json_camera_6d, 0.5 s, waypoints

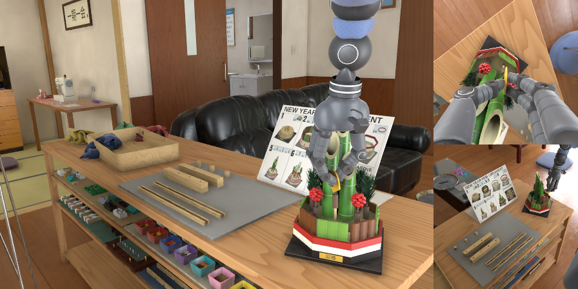R 256 63 783, 2 91 42, -99 7 -10, 0, tips 0 -12 176, 15 9 177, -15 8 178. Camera 476, -4 -97 -25
{"arm": {"position": [0.256, 0.063, 0.783], "rotation": [0.119, 0.416, -0.902, -0.993, 0.071, -0.098], "gripper": 0.000, "thumb": [0.000, -0.012, 0.176], "index": [0.015, 0.009, 0.177], "middle": [-0.015, 0.008, 0.178]}}

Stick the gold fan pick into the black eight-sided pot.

{"arm": {"position": [0.255, 0.076, 0.787], "rotation": [0.119, 0.417, -0.901, -0.993, 0.071, -0.098], "gripper": 0.000, "thumb": [0.000, 0.000, 0.171], "index": [0.015, 0.000, 0.174], "middle": [-0.015, -0.001, 0.174]}}
